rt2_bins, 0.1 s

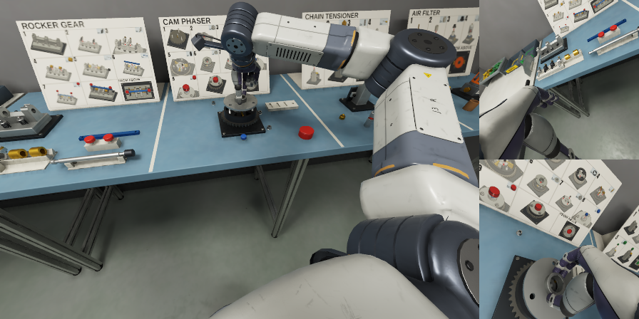R 599 -328 103, 0 0 -100, 77 -63 0, 31, tips 15 22 124, 24 68 125, 7 68 125, -10 42 56, -22 41 51. L 400 400 164, 0 0 -100, -100 0 0, 96, tips 15 12 123, 21 -106 124, 4 -106 125, -13 -107 122, -28 -104 102. Base. Head -31 46. Camera 120 -41 384, 60 -35 -72, -51 -86 0

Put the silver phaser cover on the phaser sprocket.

0 129 128 126 132 128 128 211 128 128 128 128 128 128 128 128 128 128 128 128 128 128 128 128 128 128 128 128 128 0 128 128 128 128 128 128 128 128 128 128 128 128 128 128 128 128 128 128 128 128
